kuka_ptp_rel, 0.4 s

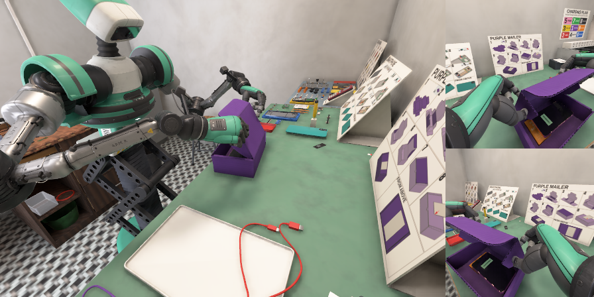R joints 60 60 -56 118 65 -32 50, 530 -67 133, 10 66 -75, 93 21 30, 13, tips 14 28 124, 15 68 125, 6 44 67, -10 41 60, -21 40 54. L joints 25 32 -6 117 64 -64 20, 529 123 134, 10 -66 -75, -93 21 -31, 15, tips 14 -26 124, 15 -69 125, 7 -44 69, -10 -41 62, -22 -40 56. Torso joints 229. Base. Camera 696 -570 395, -35 80 -49, 93 36 -8

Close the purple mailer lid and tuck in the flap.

R: GRIP(14.1)
R: SET_thumb({thumb_x -0.2, thumb_y -1.1, thumb_z -0.3})
R: SET_index({index_x -0.1, index_y 1.0, index_z 0.4})
R: SET_middle({middle_x 0.0, middle_y -0.8, middle_z 2.3})
R: SET_ring({ring_x 0.7, ring_y -0.2, ring_z 2.6})
R: SET_little({little_x -0.6, little_y 0.3, little_z 2.7})
L: GRIP(20.4)
L: SET_thumb({thumb_x 0.7, thumb_y 1.7, thumb_z 0.7})
L: SET_middle({middle_x -0.2, middle_y 0.2, middle_z 2.6})
L: SET_ring({ring_x 0.2, ring_y 0.3, ring_z 2.7})
L: SET_little({little_x -0.5, little_y 0.0, little_z 2.9})
